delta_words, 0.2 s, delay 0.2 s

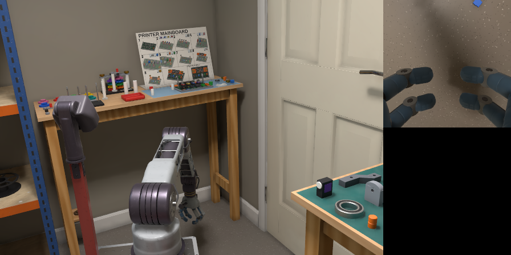R -64 1067 1654, 0 100 -3, -81 2 58, 30, tips 19 -23 131, 18 23 131, -18 23 131, -18 -22 131. Base. Camera 1272, -2 32 95, 100 6 0

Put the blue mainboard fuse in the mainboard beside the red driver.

R left 58 down 60 near 23 ccw 18 close 1t500500500i500500500m500500500r500500500 B500500500
